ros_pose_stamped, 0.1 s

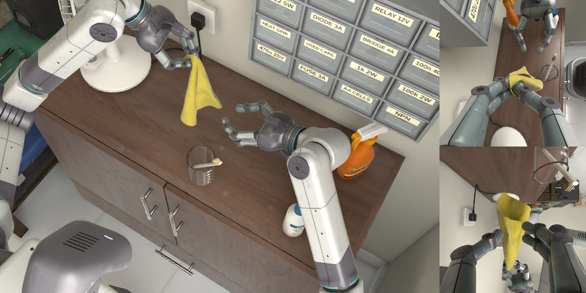R 627 56 1025, 8 92 -37, -100 5 -8, 30, tips 0 -24 146, 12 23 147, -12 23 147. L 640 185 1135, 31 -46 -83, -95 -8 -31, 0, tips 0 8 146, 12 -3 148, -12 -5 147. Camera 118 -215 1950, 41 25 -88, 53 -85 1
right_pose: {position: {x: 0.6273, y: 0.0560, z: 1.0249}, orientation: {x: -0.587, y: 0.585, z: 0.360, w: 0.429}}
right_gripper: {position: 0.0300}
right_thumb: {thumb_x: 0.0000, thumb_y: -0.0242, thumb_z: 0.1456}
right_index: {index_x: 0.0115, index_y: 0.0228, index_z: 0.1466}
right_middle: {middle_x: -0.0115, middle_y: 0.0230, middle_z: 0.1467}
left_pose: {position: {x: 0.6399, y: 0.1854, z: 1.1353}, orientation: {x: 0.677, y: -0.677, z: 0.285, w: 0.054}}
left_gripper: {position: 0.0000}
left_thumb: {thumb_x: 0.0000, thumb_y: 0.0081, thumb_z: 0.1464}
left_index: {index_x: 0.0115, index_y: -0.0028, index_z: 0.1478}
left_middle: {middle_x: -0.0115, middle_y: -0.0048, middle_z: 0.1472}

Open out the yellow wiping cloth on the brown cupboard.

right_gripper: {position: 0.0302}
right_thumb: {thumb_x: 0.0000, thumb_y: -0.0243, thumb_z: 0.1456}
right_index: {index_x: 0.0115, index_y: 0.0229, index_z: 0.1467}
right_middle: {middle_x: -0.0115, middle_y: 0.0233, middle_z: 0.1467}
left_pose: {position: {x: 0.6400, y: 0.1854, z: 1.1352}, orientation: {x: 0.677, y: -0.677, z: 0.285, w: 0.054}}
left_thumb: {thumb_x: 0.0000, thumb_y: -0.0017, thumb_z: 0.1420}
left_index: {index_x: 0.0115, index_y: 0.0047, index_z: 0.1446}
left_middle: {middle_x: -0.0115, middle_y: 0.0012, middle_z: 0.1443}
